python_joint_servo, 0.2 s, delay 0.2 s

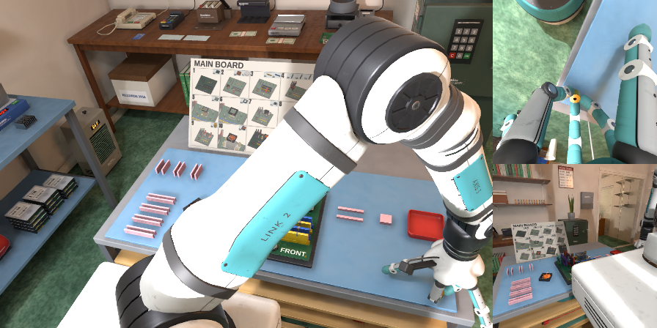R joints 51 42 106 0 32 -22, 386 -398 30, 0 0 -100, 88 -48 0, 14, tips 0 -15 146, 107 -35 134, 9 12 146, -9 12 147, -108 -35 133. Torso joints 751. Base. Camera -115 -197 792, 70 28 -65, 29 -95 -10
arm.servo_j([0.884, 0.732, 1.850, -0.001, 0.555, -0.380])
arm.gripper.move(0.014)
arm.move_thumb(0.000, -0.015, 0.146)
arm.move_index(0.107, -0.035, 0.134)
arm.move_middle(0.009, 0.012, 0.146)
arm.move_ring(-0.009, 0.012, 0.147)
arm.move_little(-0.108, -0.035, 0.133)
torso.move(0.751)
base.move(0.000, 0.000, 0.000)

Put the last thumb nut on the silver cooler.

arm.servo_j([0.882, 0.704, 1.859, -0.001, 0.574, -0.378])
arm.gripper.move(0.000)
arm.move_thumb(0.000, -0.012, 0.145)
arm.move_index(0.107, -0.035, 0.135)
arm.move_middle(0.007, 0.010, 0.145)
arm.move_ring(-0.007, 0.009, 0.145)
arm.move_little(-0.102, -0.033, 0.138)
